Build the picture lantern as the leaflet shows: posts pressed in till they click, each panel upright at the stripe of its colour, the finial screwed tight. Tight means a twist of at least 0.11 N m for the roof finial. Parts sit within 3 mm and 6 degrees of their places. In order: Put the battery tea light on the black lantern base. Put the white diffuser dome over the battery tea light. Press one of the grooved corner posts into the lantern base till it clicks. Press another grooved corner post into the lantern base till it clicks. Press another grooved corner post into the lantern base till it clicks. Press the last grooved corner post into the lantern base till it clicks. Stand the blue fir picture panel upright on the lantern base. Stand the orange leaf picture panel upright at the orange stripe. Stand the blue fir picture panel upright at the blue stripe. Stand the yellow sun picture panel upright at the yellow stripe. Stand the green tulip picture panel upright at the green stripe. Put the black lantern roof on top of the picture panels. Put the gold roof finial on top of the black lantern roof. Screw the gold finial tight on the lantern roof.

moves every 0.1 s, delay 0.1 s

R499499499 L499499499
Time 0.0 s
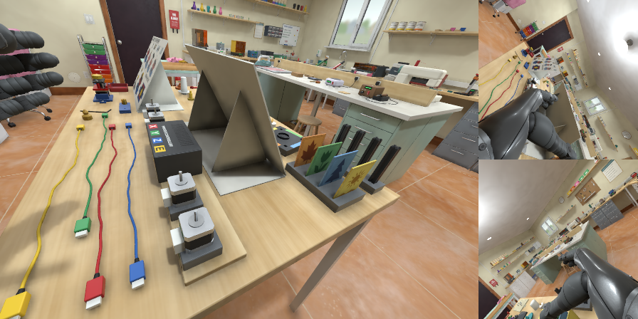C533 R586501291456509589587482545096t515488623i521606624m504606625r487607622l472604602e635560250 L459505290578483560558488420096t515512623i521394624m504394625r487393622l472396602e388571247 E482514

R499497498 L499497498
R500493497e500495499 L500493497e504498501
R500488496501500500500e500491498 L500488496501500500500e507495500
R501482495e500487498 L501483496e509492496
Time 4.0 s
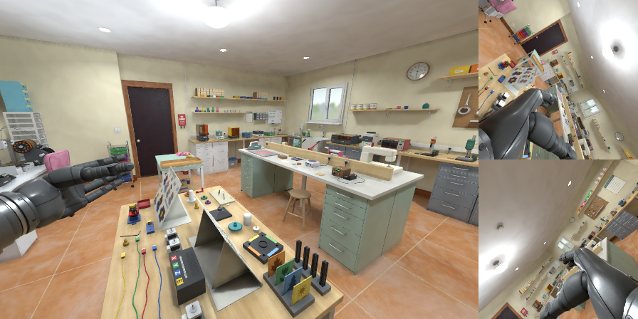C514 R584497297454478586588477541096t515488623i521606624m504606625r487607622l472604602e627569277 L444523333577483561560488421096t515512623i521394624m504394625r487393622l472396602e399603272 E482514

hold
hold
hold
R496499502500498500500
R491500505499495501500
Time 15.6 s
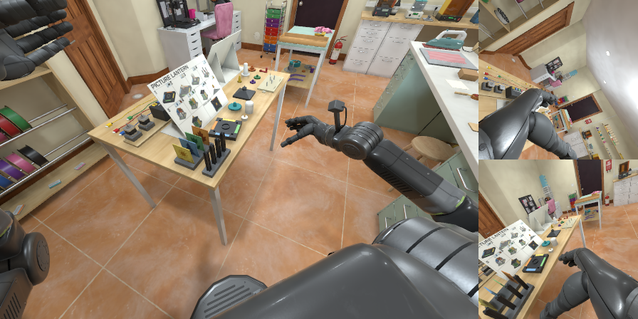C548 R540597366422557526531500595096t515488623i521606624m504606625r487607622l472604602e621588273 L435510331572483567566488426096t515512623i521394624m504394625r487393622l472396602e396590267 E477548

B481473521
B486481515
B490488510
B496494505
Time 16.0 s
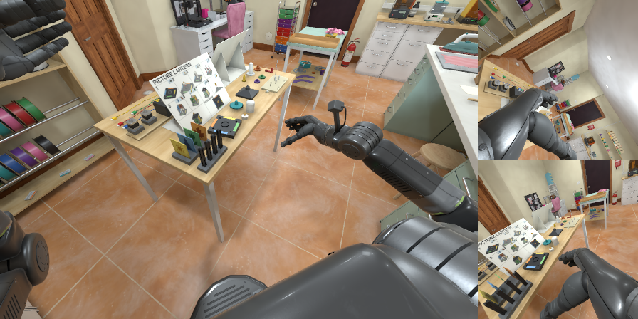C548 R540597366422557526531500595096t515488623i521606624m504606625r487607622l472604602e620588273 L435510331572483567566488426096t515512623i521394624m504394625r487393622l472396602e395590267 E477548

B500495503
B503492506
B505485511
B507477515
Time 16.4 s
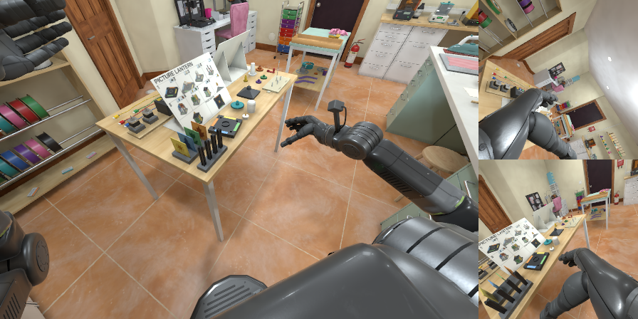C548 R541596366422557526531500595096t515488623i521606624m504606625r487607622l472604602e622588274 L436510332572482567566488426096t515512623i521394624m504394625r487393622l472396602e398590269 E477548

B509470520
B512464524
B514459528
B515454531
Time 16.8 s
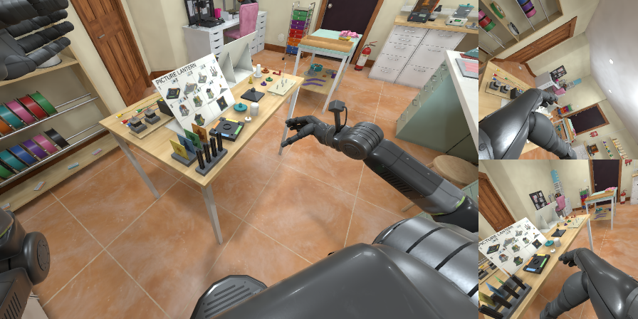C548 R541596367422557526531500595096t515488623i521606624m504606625r487607622l472604602e622588276 L436510332572482567566488426096t515512623i521394624m504394625r487393622l472396602e397590269 E477548

B517449535
B519445538
B520442540
B520439542
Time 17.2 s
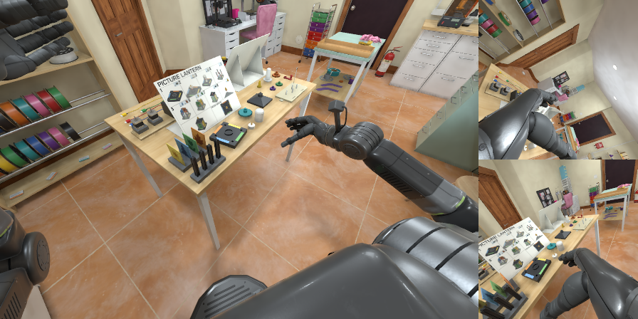C548 R541596367422557526531500595096t515488623i521606624m504606625r487607622l472604602e623588276 L436510332572482567566488426096t515512623i521394624m504394625r487393622l472396602e398590269 E477548

B521436544
B522435545
B523434545
B523434545
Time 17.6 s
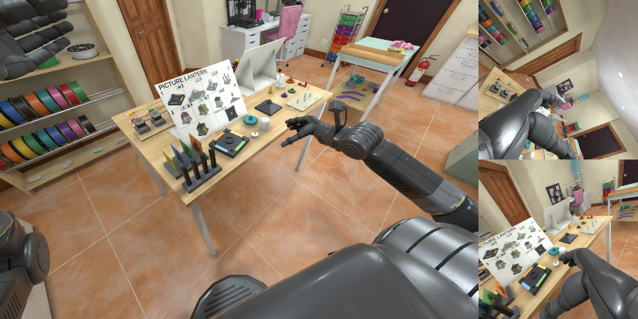C548 R541596367422557526531500595096t515488623i521606624m504606625r487607622l472604602e622588277 L436510332572483567566488426096t515512623i521394624m504394625r487393622l472396602e398590269 E477548

B522435545
B522436544
B521439542
B520441540
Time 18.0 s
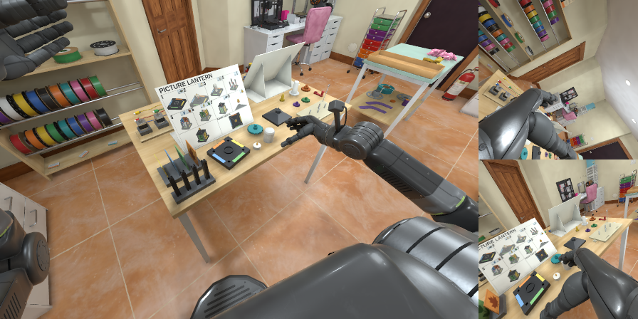C548 R541597366422557526531500595096t515488623i521606624m504606625r487607622l472604602e622588276 L436510331572483567566488426096t515512623i521394624m504394625r487393622l472396602e397590268 E477548

B518445538
B517449535
B516454532
B513459528
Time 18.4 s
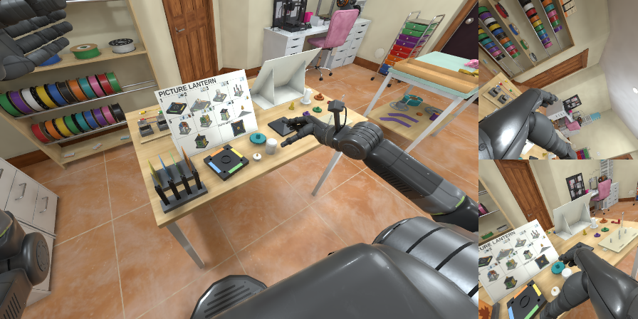C548 R540597366422557526531500595096t515488623i521606624m504606625r487607622l472604602e621588275 L435510331572483567566488426096t515512623i521394624m504394625r487393622l472396602e397590268 E477548

B511466523
B509471520
B507477516
B505484511
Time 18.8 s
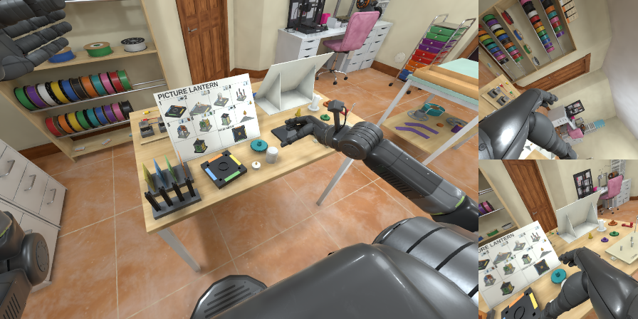C548 R540597366422557525531500595096t515488623i521606624m504606625r487607622l472604602e620588273 L435510331572483567566488426096t515512623i521394624m504394625r487393622l472396602e396590267 E477548

B503491506
hold
hold
hold
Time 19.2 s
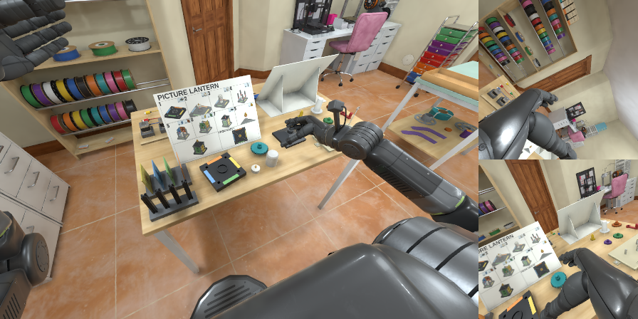C548 R540597366422557525531500595096t515488623i521606624m504606625r487607622l472604602e620588272 L435510331572483567566488426096t515512623i521394624m504394625r487393622l472396602e395590267 E477548

hold
hold
hold
hold
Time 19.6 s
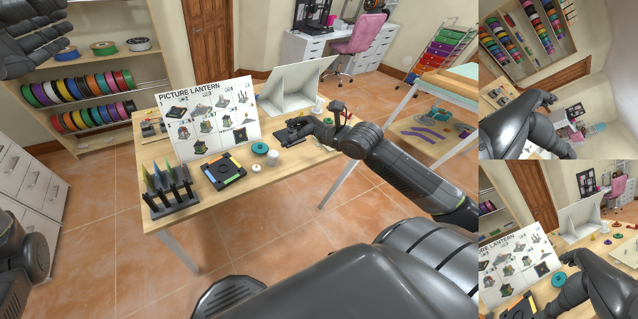C548 R541597366422557526531500595096t515488623i521606624m504606625r487607622l472604602e621588272 L436510332572483567566488426096t515512623i521394624m504394625r487393622l472396602e396590268 E477548

hold
hold
Rm500499500
Ri498500500m500488501r500493501l500499501
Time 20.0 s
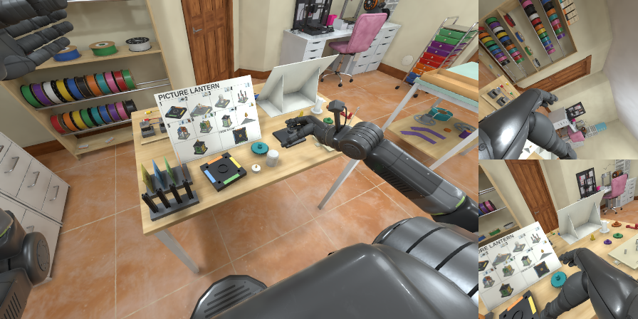C548 R541597366422557526531500595096t515488623i521606624m504606625r487607622l472604602e621588272 L436510331572483567566488426096t515512623i521394624m504394625r487393622l472396602e396590268 E477548

Ri496500500m500457488r500467498l502482507
Ri495500500m501442464r502439474l505451500
Rm502457455r502446453l507438474 L499499499
Ri498500500m502481466r504471452l505458454
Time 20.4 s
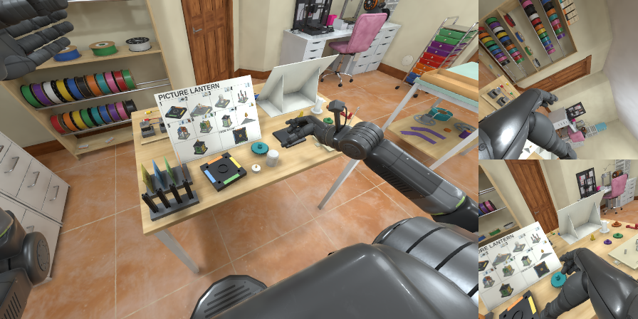C548 R541597366422557526531500595076t515488623i517605624m505553601r487555608l474567608e620588272 L436510332572483567566488426096t515512623i521394624m504394625r487393622l472396602e396590268 E477548

Rm501496486l503486462
Rm500498493r500499492l501500481
Rm500500495r500500495
R499500495500501500500t500505501i500495501l500500496 L498504501499500501500t500495501i500505501m500505500r500505500l500503502
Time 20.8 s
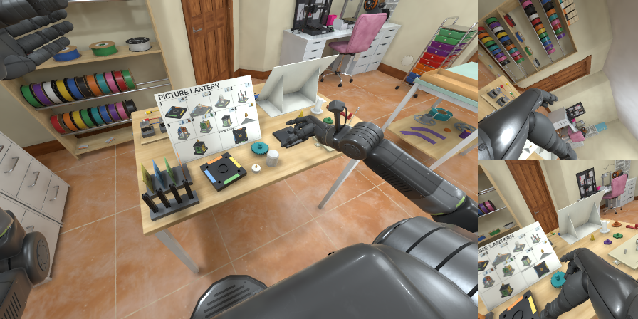C548 R541597366422557526531500595072t515488623i515606624m506543576r490540570l479539562e621588272 L436510332572483567566488426096t515512623i521394624m504394625r487393622l472396602e396590268 E477548

R499500486499504499500t500510502i500490502m500500499l500500498 L496513503498501503500t500490501i500510501m500511500r500511500l500508504
R496508478499508498500t500512501i500488501 L492527506497501505500t500489501i500512501m500512500r500512500l500509504
R490522475498513496500t500513500i500487500 L489540508496501508500t500487500i500512500m500512500r500512500l501508504
R484537481498516496500t500510500i500489500 L487550511494502510500t500488500i500511500m500512500r500512500l501506503
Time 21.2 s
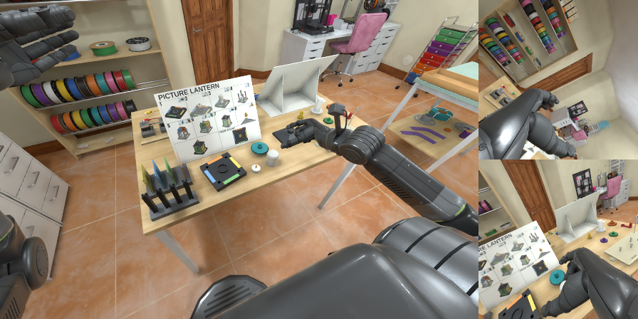C548 R540599361425559530538501592054t515499625i515593626m506543574r490540566l479539560e617596267 L434517333573488567566489426080t515501624i521406626m504405625r488405622l472404606e394596262 E477548

R481545494498516496500t500511500i500495500 L486554513493502511500t500488500i500511500m500512500r500512500l500510502
R480550503498515496500t500505500i500495500 L487556515493502511500t500496500i500501500m500501500r500506500
R480553508498514496500t500504500i500495500e455544498 L487556515493502511500t500485499i500506500m500503500r500505500l500507500
R480552507498514496500t500501500i500498500e453539495 L487555514493502511500t500497500i500504500m500504500r500503500l500502500
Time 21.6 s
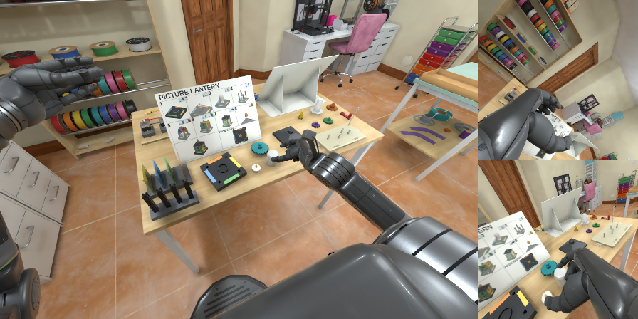C548 R534617359436564543557501582039t515510625i516584625m506543574r490540566l479539560e602614265 L430539339576505565565492425059t515489624i521416626m504415625r488417622l472415609e392604251 E477548

R481550507498514496500t500511499i500489499m500500498r500501498l500500499e453534494 L487555513493502511500t500498500m500505500l500502500
R483543505498512497500t500502500i500499500m501500500r500501500l501500500 L488555513493502511500t500496500i500503500
R487533504498509498500t500507499i500492499m500500499r500500499l500500499 L487556514493502512500t500501500i500501500m500501500
R492521502499506498500t500496500i500505500m500500501r500500501l500500501 L488556514493502512500t500502500m500501500
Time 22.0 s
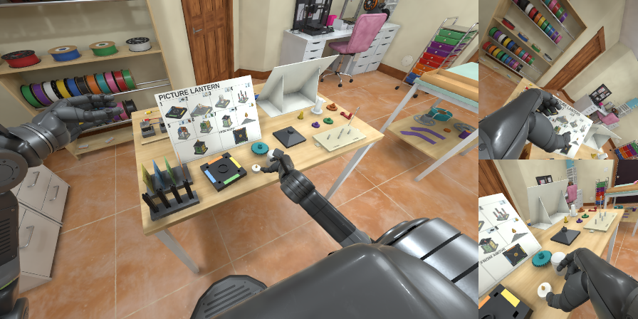C548 R528636362447567552570500571030t515516624i515578625m506543574r490541566l479539559e586625263 L425562344576522562564495423047t515482624i521421626m504420625r488420622l472418609e391607241 E477548

R497509501 L489555514493502511500i500499500
L489555514493502511500
L489555514493502512500e497500494
R500499500 L489555514493502512500e498499497
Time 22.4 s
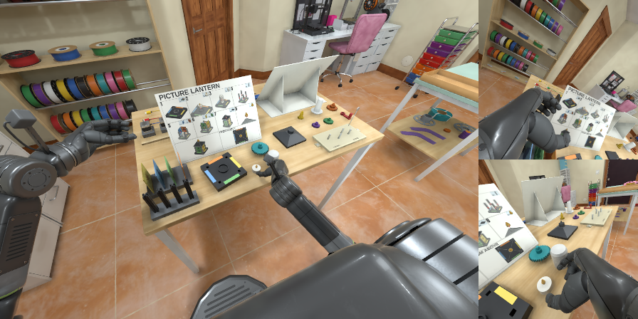C548 R526640363450568553573500569035t515513624i515581625m506543574r490540566l478539560e583627263 L421585350573540556562498422050t515485624i521421626m504420625r488420622l472418609e390609237 E477548

L489553514493501511500
L490547513494501509500
L493537510495501507500
L495523506497501505500
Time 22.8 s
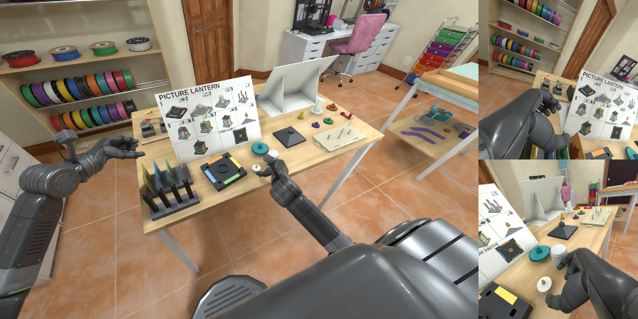C548 R526640363450568553573500569035t515513624i515581625m506543574r490540566l478539560e583627263 L417605355567554551560500420050t515486624i521421626m504420625r488420622l472418609e391609238 E477548

L498510502
hold
hold
hold
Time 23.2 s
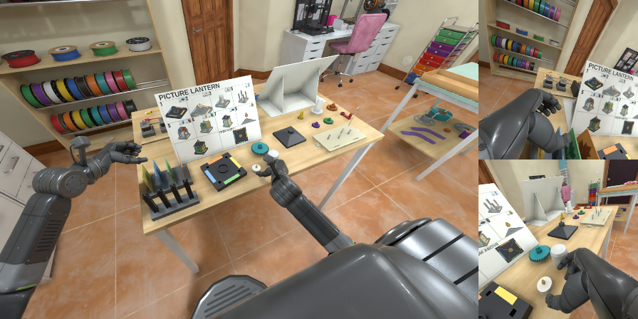C548 R526640363450568553573500569035t515513624i515581625m506543574r490540566l478539560e583627263 L416610356566557549560500420050t515486624i521421626m504420625r488420622l472418609e391609238 E477548

hold
hold
R502500501 L500498500
hold
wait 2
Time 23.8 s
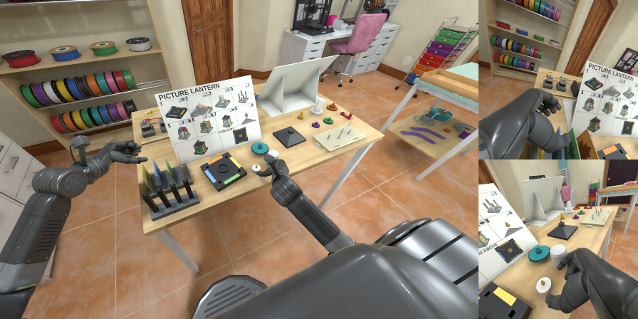C548 R527640363450568553573500569035t515513624i515581625m506543574r490540566l478539560e583627263 L416610356566557549560500420050t515486624i521421626m504420625r488420622l472418609e391609238 E477548

R496504503
R492509507
R488513510
R488513511 L500499500
R490512509
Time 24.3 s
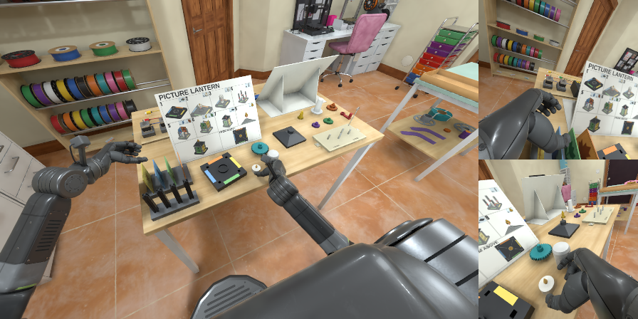C548 R523644366450568553573500569035t515513624i515581625m506543574r490540566l478539560e579628265 L416610356566557549560500420050t515486624i521421626m504420625r488420622l472418609e391609238 E477548

R492510508t500504500i500497500e492502507
R495506505t500506500i500495500e496501505
R498502502e498501503
Rt500504500i500496500e499501501
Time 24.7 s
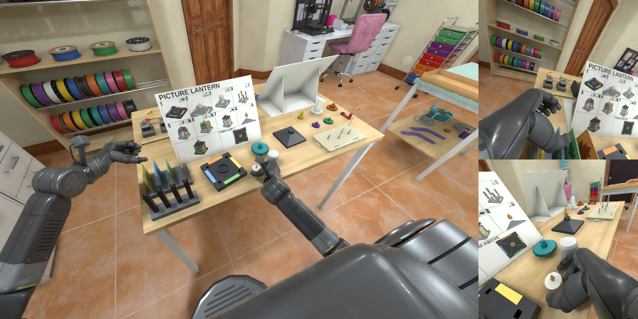C548 R521648369450568553573500569029t515517624i515578625m506543574r490540566l478539560e577629267 L416609356566557549560500420050t515486624i521421626m504420625r488420622l472418609e391609238 E477548

R500500499t500503500i500496500
Rt500503500i500496500
Rt500503500i500496500
Rt500504500i500496500
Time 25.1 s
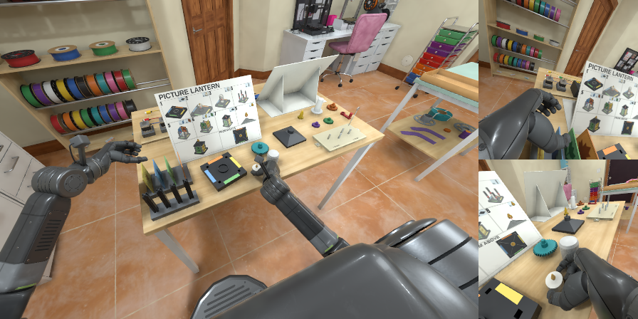C548 R521648369450568553573500569023t515520624i516573625m506543574r490540566l478539560e577629267 L416609356566557549560500420050t515486624i521421626m504420625r488420622l472418609e391609238 E477548

Rt499504500
Rt499500500i499500500
Rt500506499i500494499m500500499r500500499l501500499
Rt501513497i501487497m500500497r500500497l501500497
R500494500t501517496i502484496
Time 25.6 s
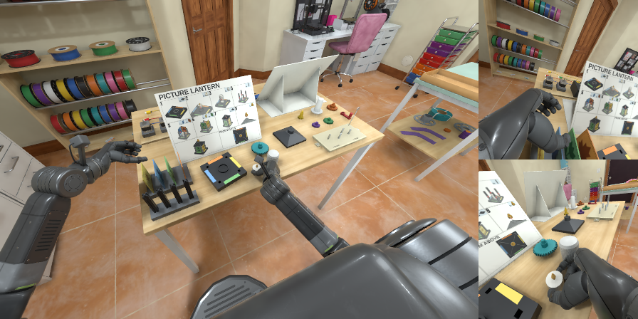C548 R521648369450568553573500569019t515523624i515571625m506543573r490540565l479539559e577629267 L416609356566557549560500420050t515486624i521421626m504420625r488420622l472418609e391609238 E477548

R500484500m500500497r500500497l501500497
R493475500500498500500t501517496i502483496m500500497r500500497l501500497
R479472499500493500500m500500497e498497516
R463475498500488500500m500500497r500500497l500500498e494497522
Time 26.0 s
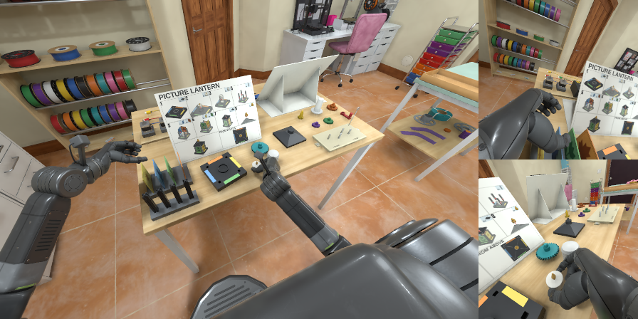C548 R517640369448569551570500571019t515523624i515570625m506543569r490540561l479539555e576629270 L416609356566557549560500420050t515486624i521421626m504420625r488420622l472418609e391609238 E477548

R451480498500483500500i502484496m500500497r500500497l500500498e490498525
R445490497500481500500e485499523
R443500497500481500500m500500497r500501497l500501498e483499521
R451507497500484500500e485499517
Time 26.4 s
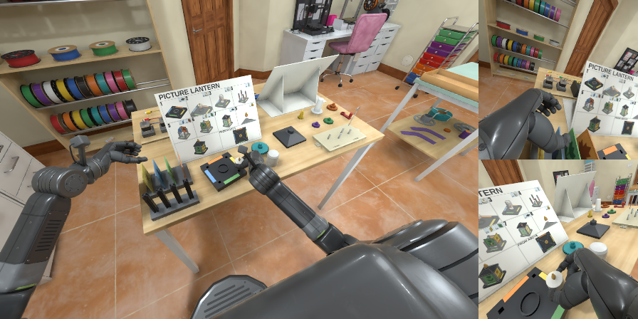C548 R496636368438569538552500585019t515523624i515570625m506544566r490540558l479540553e571628279 L416609356566557549560500420050t515486624i521421626m504420625r488420622l472418609e391609238 E477548

R463508498500487500500
R478505498500492500500m500501498r499501499l500501499
R491501498500496501500
hold
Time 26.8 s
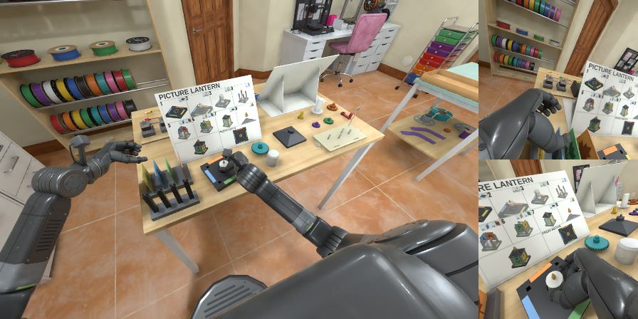C548 R486638367434569530541500591019t515523624i515570625m506544563r490541557l478541551e567628282 L416609356566557549560500420050t515486624i521421626m504420625r488420622l472418609e391609238 E477548

Rm500501500r500502499l500501499
R501499500
hold
R500500500501500500500
R499500499
R499502498
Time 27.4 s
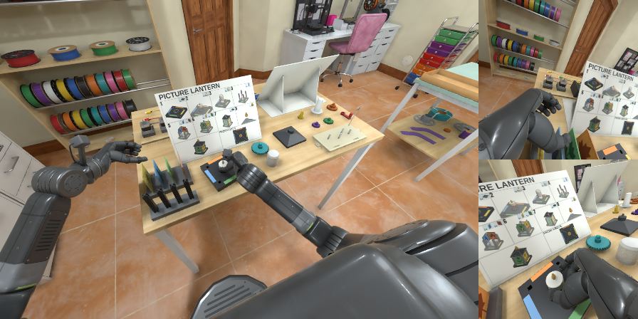C548 R486639367433568530540499591020t515523624i515570625m506545563r490543556l478542550e567628282 L416609356566557549560500420050t515486624i521421626m504420625r488420622l472418609e391609238 E477548

R500503499
R501504499
R501504499
R501504499
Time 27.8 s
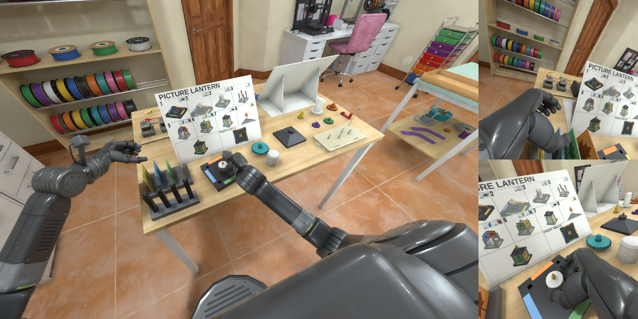C548 R485640367434568530540499591020t515523624i515570625m506545563r490543556l478542550e567628281 L416609356566557549560500420050t515486624i521421626m504420625r488420622l472418609e391609238 E477548

R500505500
R500505500
R500504499
R501499500
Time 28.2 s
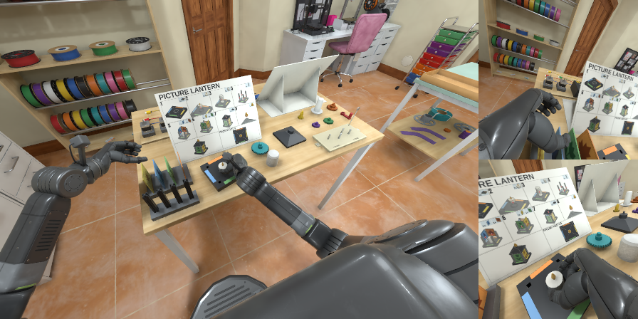C548 R485642367433568530540499591019t516523624i515570625m506545563r490543556l478542550e567628281 L416609356566557549560500420050t515486624i521421626m504420625r488420622l472418609e391609238 E477548

hold
R500499500
hold
hold
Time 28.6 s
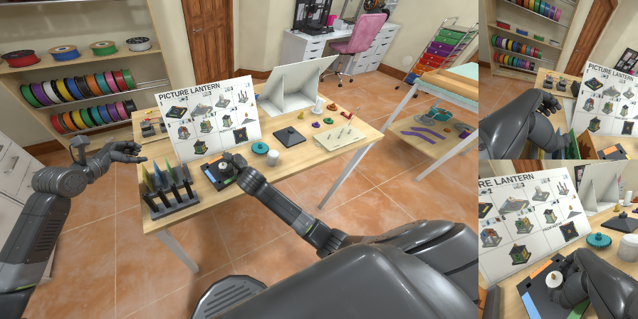C548 R485641367433568530540499591019t516523624i515570625m506545563r490543556l478542550e567628281 L416609356566557549560500420050t515486624i521421626m504420625r488420622l472418609e391609238 E477548

hold
R501499499t500512498i502489498
R501498499t500503499i501497499
Rt500499500i500501500
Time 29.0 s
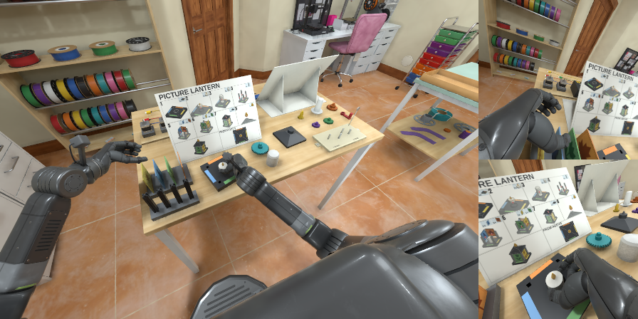C548 R485641367433568530540499591020t516523624i515571625m506545563r490543556l478542550e567628281 L416609356566557549560500420050t515486624i521421626m504420625r488420622l472418609e391609238 E477548

Rt500499500
Rt500498500i499502500
Rt500498500i500502500
R501499499t500493500i500506500m500499502r500499502l500499501
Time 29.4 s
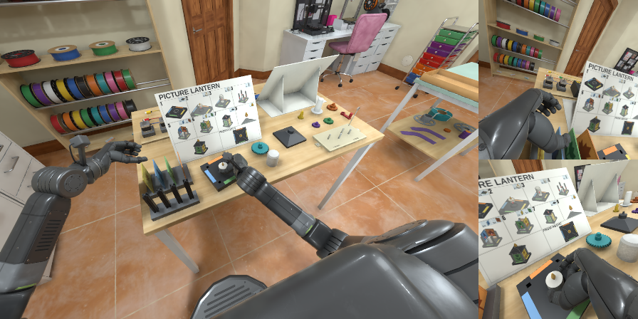C548 R485641367433568530540499591024t516521624i515573625m506545563r490543556l478542550e567628281 L416609356566557549560500420050t515486624i521421626m504420625r488420622l472418609e391609238 E477548

Rm500499505r500498504l500499503
Ri500504500m500500506r500497505l501498506
Ri500502500m500500506r500499506l501499504
Rm500500505
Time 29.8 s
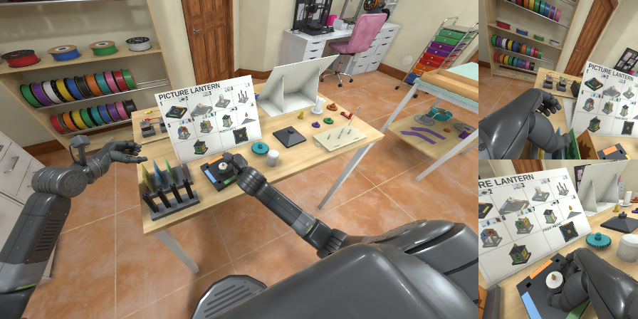C548 R485641367433568530540499591032t516515624i515578625m506545569r490540561l478540556e567628281 L416609356566557549560500420050t515486624i521421626m504420625r488420622l472418609e391609238 E477548

R504496498t499500500m500499505r500501503l500500502 L496499498500503500500
R509490496r500500502 L488499495500508500500
R519485495501501501500t499495500i500505500r500500502 L475499491500514500500
R529481495501503502500t500489500i500511500l500500502 L464500487499520500500
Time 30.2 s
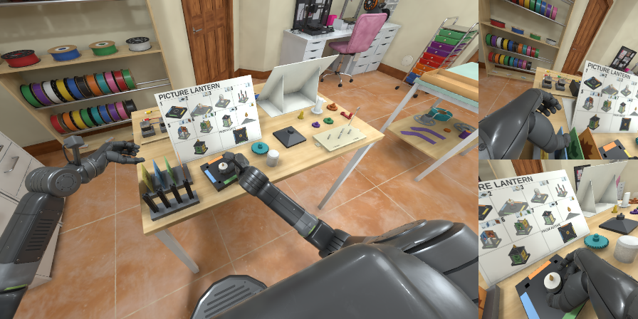C548 R489638365433568531541499591033t515513624i515580625m506544574r490541565l478540557e570628280 L412610354570557542552500415050t515486624i521421626m504420625r488420622l472418609e387605237 E477548

R540482498502505502500r500499501 L461498487500521500500
R547485502502507503500e532492487 L469497489501518500500
R552490506503509504500l501499501e534490484 L482497493501512500500
R554491508503510505500
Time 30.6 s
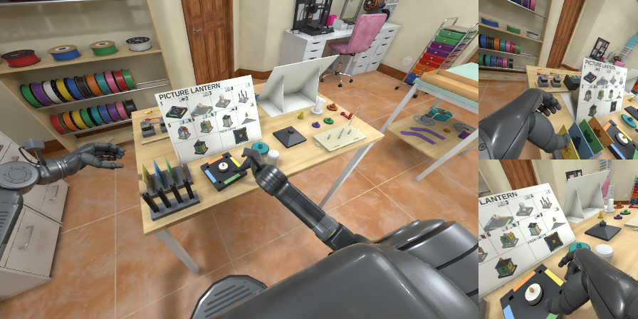C548 R506633366434565538549498587048t515503624i515590625m506544574r490540566l478540559e582625275 L399609350579557525530500405050t515486624i521421626m504421625r488420622l472418609e383599239 E477548

R554490508503510505500
R553490507503509505500
R553490506503509505500e526489481
R553491507503510505500e524488481 L500500499
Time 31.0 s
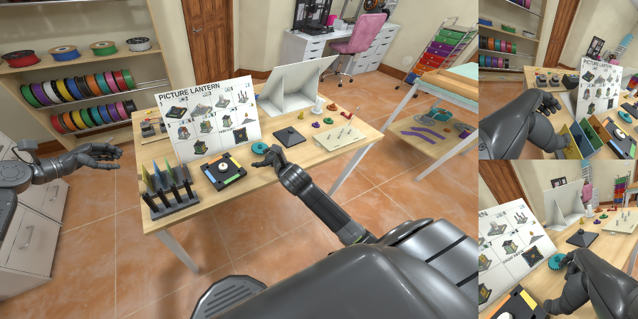C548 R527629369435558549559498580049t515503624i515590625m506544574r490540566l479539560e593621267 L399609349579557524529500404050t515486624i521421626m504421625r488420622l472418609e383599239 E477548

R550497507503511505500e516493479
R544509506504511505500
R532519503503510505500
R517522501502508503500
